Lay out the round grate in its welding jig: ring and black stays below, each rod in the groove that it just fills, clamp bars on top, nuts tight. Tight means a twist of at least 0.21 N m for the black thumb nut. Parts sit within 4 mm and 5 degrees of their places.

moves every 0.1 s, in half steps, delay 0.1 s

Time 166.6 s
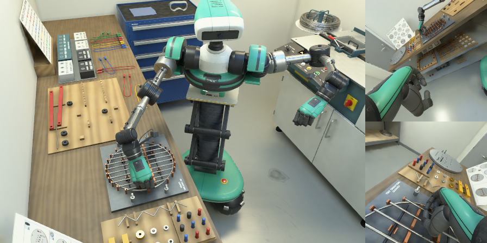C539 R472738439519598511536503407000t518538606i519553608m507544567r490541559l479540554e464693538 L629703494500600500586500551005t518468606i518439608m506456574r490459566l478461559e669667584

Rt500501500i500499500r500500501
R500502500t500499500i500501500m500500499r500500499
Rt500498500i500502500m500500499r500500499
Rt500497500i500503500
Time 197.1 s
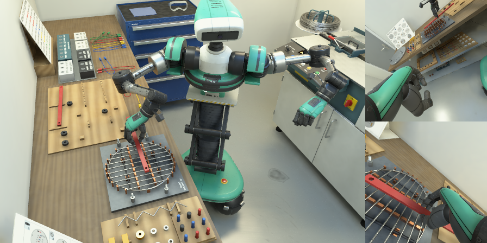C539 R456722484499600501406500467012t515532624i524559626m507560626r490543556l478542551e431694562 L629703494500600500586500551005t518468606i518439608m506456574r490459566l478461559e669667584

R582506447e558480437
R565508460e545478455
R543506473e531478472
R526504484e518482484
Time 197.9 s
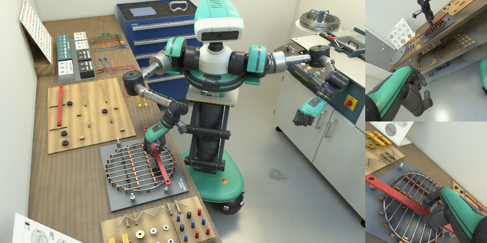C539 R475724471500600500406500467012t515532624i524559626m507560626r490543556l478542551e446685546 L629703494500600500586500551005t518468606i518439608m506456574r490459566l478461559e669667584

hold
hold
hold
R500498500
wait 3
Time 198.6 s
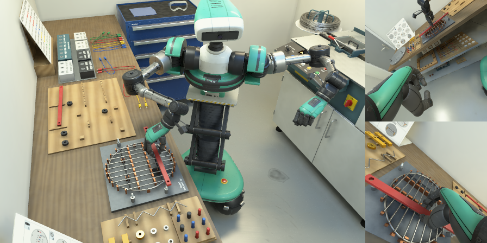C539 R475724471500600500406500467012t515532624i524559626m507560626r490543556l478542551e446685546 L629703494500600500586500551005t518468606i518439608m506456574r490459566l478461559e669667584

R499502498500502500500
R497506497500504500500
R497510497500506500500e502494499
R499508498e500490500
R499504498e500490500
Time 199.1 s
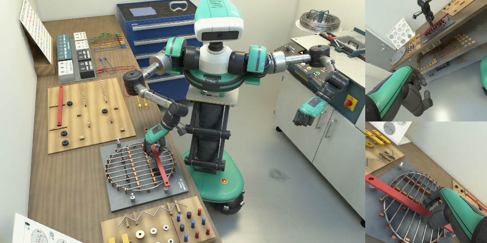C539 R474726470500600500405500469012t515532624i524559626m507560626r490543556l478542551e447685546 L629703494500600500586500551005t518468606i518439608m506456574r490459566l478461559e669667584

R500504500e498494501
R500504500
R500506502
R500508500
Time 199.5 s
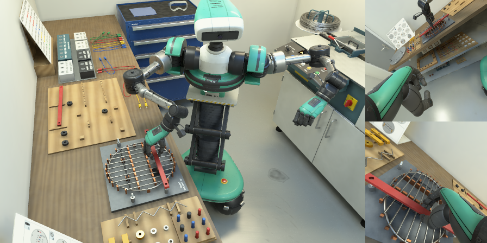C539 R474728470500600500405500470012t515532624i524559626m507560626r490543556l478542551e446683546 L629703494500600500586500551005t518468606i518439608m506456574r490459566l478461559e669667584

R500512500
R500498500
hold
hold
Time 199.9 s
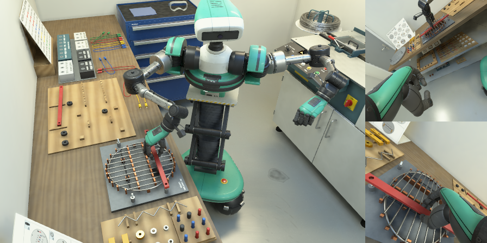C539 R474728470500600500405500470012t515532624i524559626m507560626r490543556l478542551e447684546 L629703494500600500586500551005t518468606i518439608m506456574r490459566l478461559e669667584

hold
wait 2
R500498502
R500494502
R500490502
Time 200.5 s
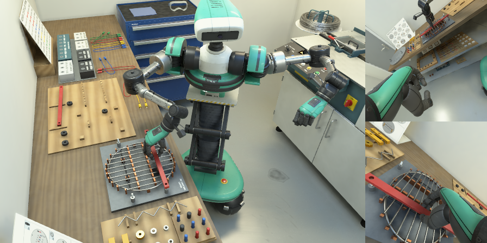C539 R474728470500600500405500470012t515532624i524559626m507560626r490543556l478542551e447684546 L629703494500600500586500551005t518468606i518439608m506456574r490459566l478461559e669667584

R498490501
R495496503
hold
R500500502t503522492m499489494
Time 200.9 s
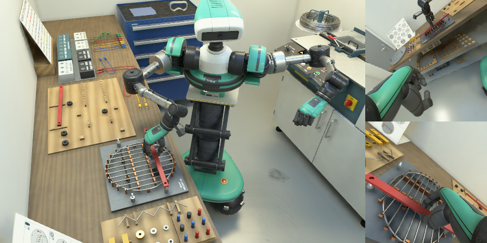C539 R474727471500600500405500470012t515532624i524560626m507560626r490543556l478542551e446683546 L629703494500600500586500551005t518468606i518439608m506456574r490459566l478461559e669667584

R500502502
hold
R500504500
R500506500
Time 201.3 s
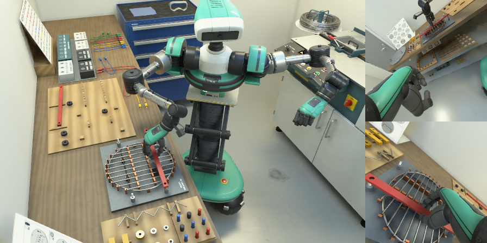C539 R474727471500600500405500470012t515532624i524559626m507560625r490543556l478542551e446684546 L629703494500600500586500551005t518468606i518439608m506456574r490459566l478461559e669667584

R500510500
R500510500
R500510500
R500508500
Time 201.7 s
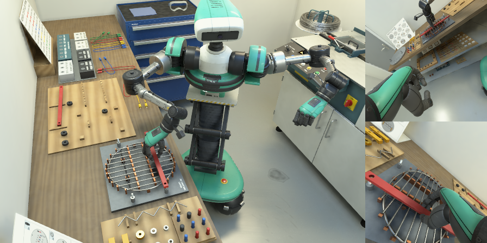C539 R474729471500600500405500470012t515532624i524559626m507560625r490543556l478542551e446685546 L629703494500600500586500551005t518468606i518439608m506456574r490459566l478461559e669667584

R500510502
R500510502
R500498500
hold
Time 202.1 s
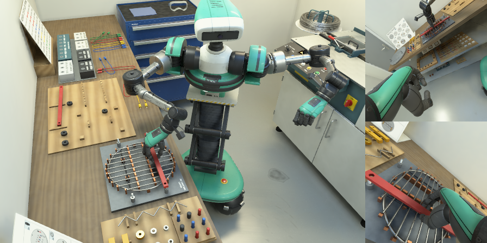C539 R474730471500600500405500470012t515532624i524559626m507560625r490543556l478542551e446685546 L629703494500600500586500551005t518468606i518439608m506456574r490459566l478461559e669667584

hold
hold
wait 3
R501498502
R503498503500498500500
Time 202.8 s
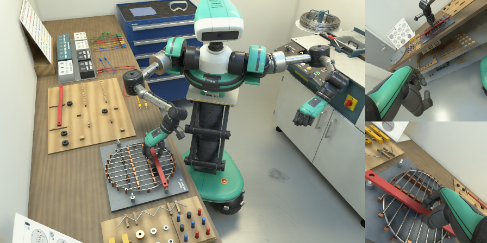C539 R474730471500600500405500470012t515532624i524559626m507560625r490543556l478542551e446685546 L629703494500600500586500551005t518468606i518439608m506456574r490459566l478461559e669667584

R504500501
R504500501500498500500
R504500501500496500500
hold
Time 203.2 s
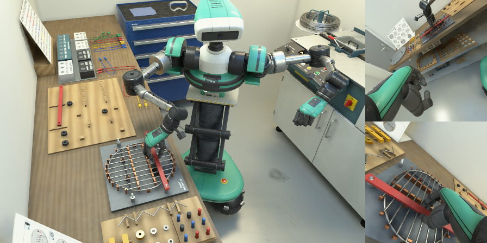C539 R474731471500600500405500468012t515532624i524560626m507560625r490543556l478542551e446685546 L629703494500600500586500551005t518468606i518439608m506456574r490459566l478461559e669667584

R503498503500498500500
R505498503500498500500
R502500500500500500500
R496502499500504500500
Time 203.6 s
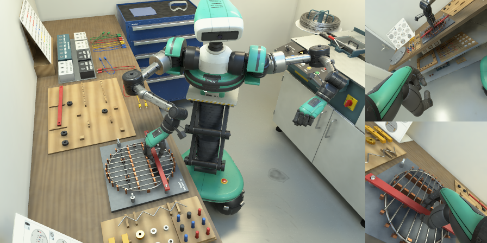C539 R474731471500600500406500467012t515533624i524560626m507560625r490543556l478542551e446685546 L629703494500600500586500551005t518468606i518439608m506456574r490459566l478461559e669667584

R496504499
R498506500
R500508500t502521493m499490496
R500506502
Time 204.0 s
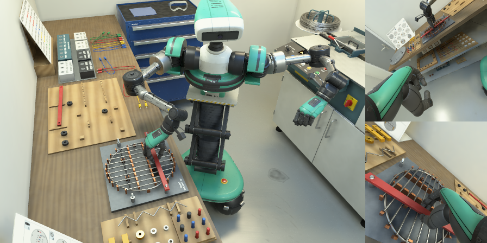C539 R474732471500600500405500468012t515532624i524560626m507560625r490543556l478542551e446686546 L629703494500600500586500551005t518468606i518439608m506456574r490459566l478461559e669667584

R500506502
hold
hold
R500500500500500500500
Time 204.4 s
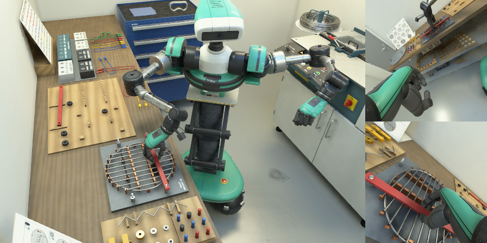C539 R474732471499600499405499469013t515532624i524559626m507560625r490543556l478542551e446686546 L629703494500600500586500551005t518468606i518439608m506456574r490459566l478461559e669667584

Rt502522492i498489496
hold
hold
R500498500
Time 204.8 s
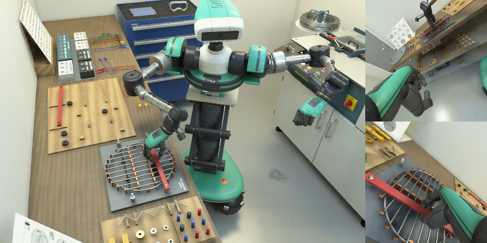C539 R474732471499600499405499469012t515532624i524559626m507560625r490543556l478542551e446686546 L629703494500600500586500551005t518468606i518439608m506456574r490459566l478461559e669667584

hold
hold
hold
Rt502519494i499491497m499492497
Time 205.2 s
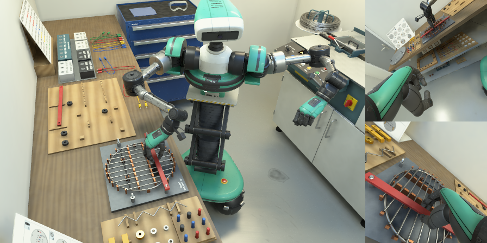C539 R474732471499600499405499469012t515532624i524559626m507560625r490543556l478542551e446686546 L629703494500600500586500551005t518468606i518439608m506456574r490459566l478461559e669667584

Rt501508498i499496499m499496499
R500500500t500499500i500501500m500501500
Rt500499500
Rt500499500i500502500m501502500
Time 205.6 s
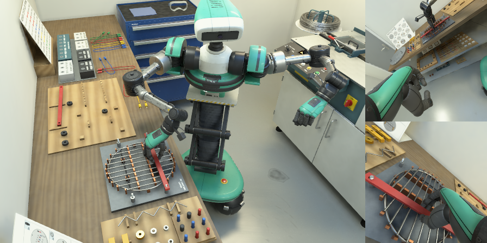C539 R474732470499600499405499469014t515531625i524560626m506560626r490543556l478542551e446686546 L629703494500600500586500551005t518468606i518439608m506456574r490459566l478461559e669667584

Rt500499500i500503500m500502500
Rt500496500i500506500m500504500
Rt500494499i500509499m500506499r500499502l500500503
Rt501496499i499509499r500498506l501498505
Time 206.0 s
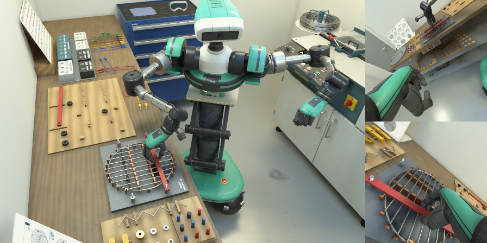C539 R474732470499600499405499469021t514528625i524564626m507564625r490543556l478542551e446686546 L629703494500600500586500551005t518468606i518439608m506456574r490459566l478461559e669667584

Rt501499500i499505500m500503500r500498504l500499503
R500498502i500500501r500498506l501498505
R500488502i500498500r500499505
R497476503502500499500i500497500
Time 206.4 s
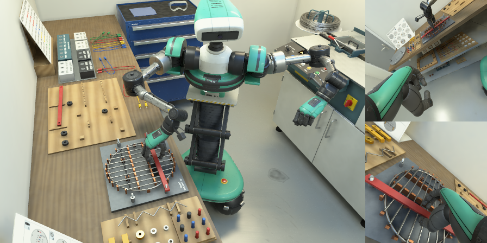C539 R474732471499600500405499469029t515525624i523570626m507568625r490541561l478540555e446686546 L629703494500600500586500551005t518468606i518439608m506456574r490459566l478461559e669667584

R478460515l500500502
R453450534500500500500t500502500m500498500r500500502e455464535
R430462554t500504499i500499499r500500501e435464557
R415484565t500502500i500498500m500499500e430482572
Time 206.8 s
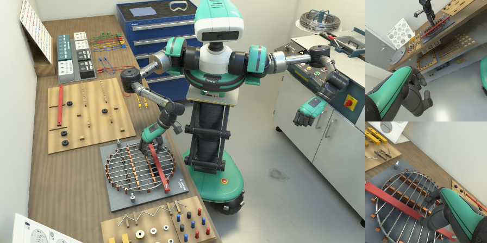C539 R469724474500600500405500469027t515526625i523568626m507568625r490540565l478539559e441682550 L629703494500600500586500551005t518468606i518439608m506456574r490459566l478461559e669667584

R408498569t500504499m500499499l501500500
R408500569t500507499i500496500m499497499r500500498l501500498
R410500568502502500500t500499500i501500500m500499500r501500500l501500500
R410500568m500500501
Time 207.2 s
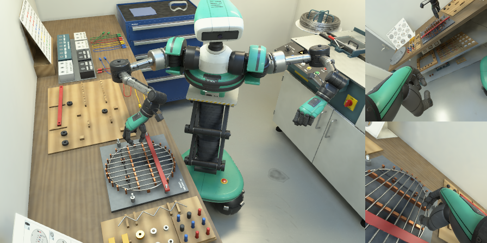C539 R450722488500600500405500468020t515530624i523565625m506566625r490540566l479539559e426680567 L629703494500600500586500551005t518468606i518439608m506456574r490459566l478461559e669667584

R410502569i500502500r500500501
R408500569
R409500567
R410502568500502500500
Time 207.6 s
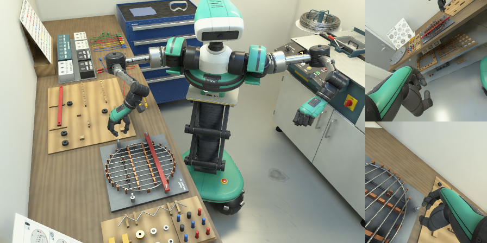C539 R431723503500600500405500469023t515528624i524566625m506566625r490540566l479539559e418681588 L629703494500600500586500551005t518468606i518439608m506456574r490459566l478461559e669667584

R410500568
R410500568
R408500569
R408500569
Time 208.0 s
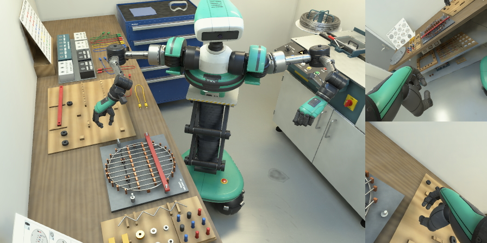C539 R411723517500600500405500470023t515527624i523566625m506566625r490540566l479539559e416680609 L629703494500600500586500551005t518468606i518439608m506456574r490459566l478461559e669667584

R408500569e511496576
R410500568500502500500e515502567
R410500568
R410502568
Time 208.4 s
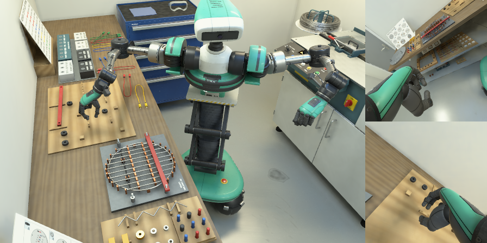C539 R392723532500600500404500470023t515527624i523566625m506566625r490540566l479539559e418679625 L629703494500600500586500551005t518468606i518439608m506456574r490459566l478461559e669667584

R408500569
R408500569
R410500569e514504530
R410502568500502500500
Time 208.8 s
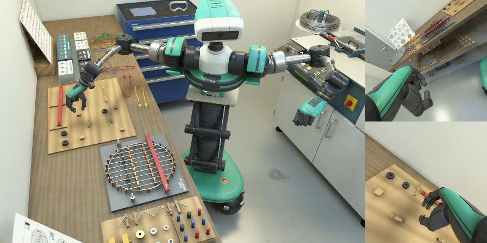C539 R372723546501600500404501471023t515527624i523566625m506566625r490540566l479539559e422678636 L629703494500600500586500551005t518468606i518439608m506456574r490459566l478461559e669667584

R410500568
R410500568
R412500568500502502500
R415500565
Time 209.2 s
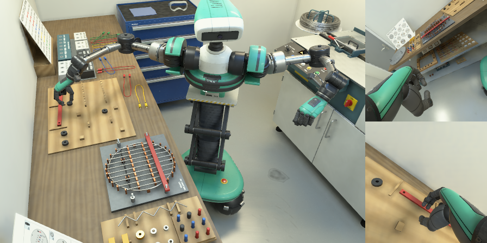C539 R350723563501600500404501471023t515527624i523566625m506566625r490540566l479539559e424679639 L629703494500600500586500551005t518468606i518439608m506456574r490459566l478461559e669667584

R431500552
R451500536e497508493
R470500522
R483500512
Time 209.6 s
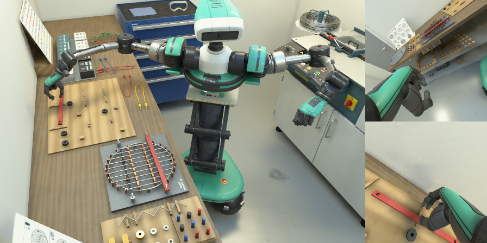C539 R337724573501600500404501472023t515527624i523566625m506566625r490540566l479539559e423680638 L629703494500600500586500551005t518468606i518439608m506456574r490459566l478461559e669667584

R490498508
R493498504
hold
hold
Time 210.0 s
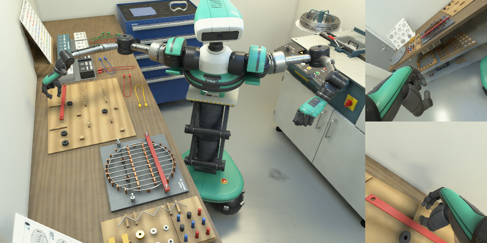C539 R335724575500600500404500472023t515527624i523566625m506566625r490540566l479539559e423680637 L629703494500600500586500551005t518468606i518439608m506456574r490459566l478461559e669667584

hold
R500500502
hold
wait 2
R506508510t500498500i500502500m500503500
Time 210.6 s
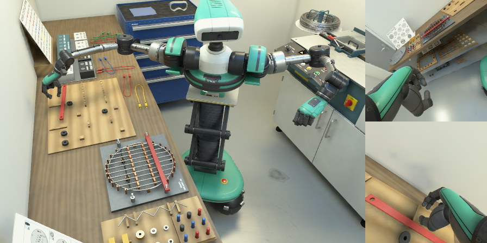C539 R335724575500600500404500472023t515527624i523566625m506566625r490540566l479539559e423680637 L629703494500600500586500551005t518468606i518439608m506456574r490459566l478461559e669667584

R515518522
R525530534500502500500
R528540539
R520540529500502500500
